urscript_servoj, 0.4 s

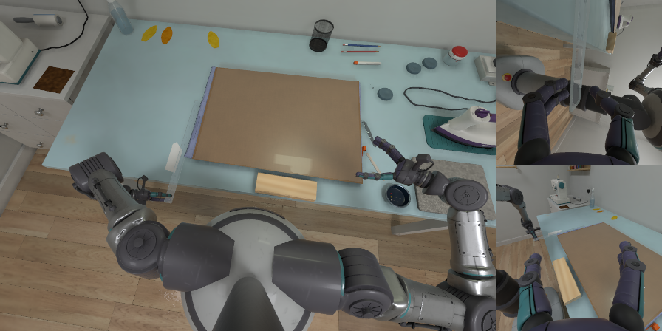R joints 143 111 52 121 -39 -58 30, 277 -239 293, 43 87 -23, 90 -44 5, 83, tips 0 -50 96, 8 49 97, -8 49 97. L joints 79 52 -7 72 52 -87 -6, 183 305 6, 16 -92 -37, -1 -37 93, 23, tips 0 17 96, 8 -18 96, -8 -16 97. Torso joints 305. Camera 36 8 758, 37 5 -93, 14 -99 0
servoj([2.4897, 1.9346, 0.9081, 2.1056, -0.6731, -1.0176, 0.5218]) # right
rq_move(0) # right
set_thumb([0.000, -0.050, 0.096]) # right
set_index([0.008, 0.049, 0.097]) # right
set_middle([-0.008, 0.049, 0.097]) # right
servoj([1.3781, 0.9000, -0.1300, 1.2629, 0.9018, -1.5249, -0.1062]) # left
rq_move(184) # left
set_thumb([0.000, 0.017, 0.096]) # left
set_index([0.008, -0.018, 0.096]) # left
set_middle([-0.008, -0.016, 0.097]) # left
set_torso([0.305])

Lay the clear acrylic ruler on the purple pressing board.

servoj([1.4303, 0.9274, -0.1455, 1.3078, 0.8860, -1.5146, -0.1669]) # left
rq_move(225) # left
set_thumb([0.000, 0.010, 0.096]) # left
set_index([0.008, -0.012, 0.096]) # left
set_middle([-0.008, -0.009, 0.097]) # left
